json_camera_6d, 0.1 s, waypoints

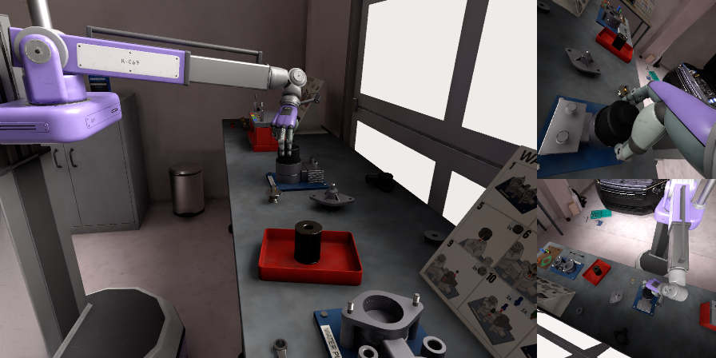R 65 -99 1093, 0 93 36, -31 34 -89, 75, tips 3 3 122, 28 91 122, 7 94 123, -8 29 67, -18 31 57. Camera 431, 0 -93 -37
{"arm": {"position": [0.065, -0.099, 1.093], "rotation": [0.950, 0.114, -0.289, -0.311, 0.344, -0.886], "gripper": 0.075, "thumb": [0.003, 0.003, 0.122], "index": [0.028, 0.091, 0.122], "middle": [0.007, 0.094, 0.123], "ring": [-0.008, 0.029, 0.067], "little": [-0.018, 0.031, 0.057]}}

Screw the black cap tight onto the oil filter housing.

{"arm": {"position": [0.065, -0.106, 1.090], "rotation": [0.961, 0.103, -0.258, -0.278, 0.347, -0.896], "gripper": 0.085, "thumb": [0.011, -0.003, 0.122], "index": [0.024, 0.098, 0.121], "middle": [0.006, 0.101, 0.123], "ring": [-0.008, 0.029, 0.070], "little": [-0.018, 0.031, 0.063]}}
